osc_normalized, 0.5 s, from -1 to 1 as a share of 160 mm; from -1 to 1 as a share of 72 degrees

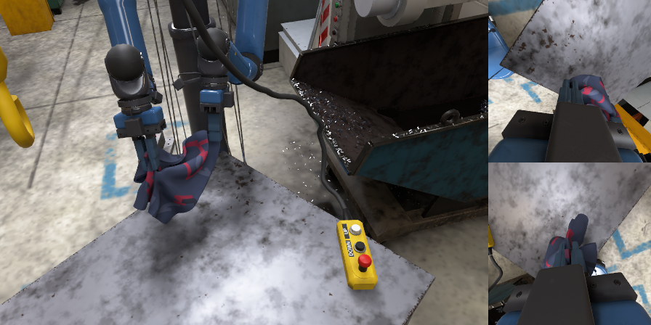R 630 -180 1071, 37 1 -93, -24 -97 -11, 11. L 530 -20 1038, 33 -14 -93, 86 -35 36, 4. Camera 1293 -76 1623, -73 12 -67, 22 97 -6

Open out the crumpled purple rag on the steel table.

[0.000, -0.003, 0.001, 0.000, 0.000, 0.000, 0.87, 0.003, -0.001, 0.000, 0.000, 0.000, 0.000, 0.97]
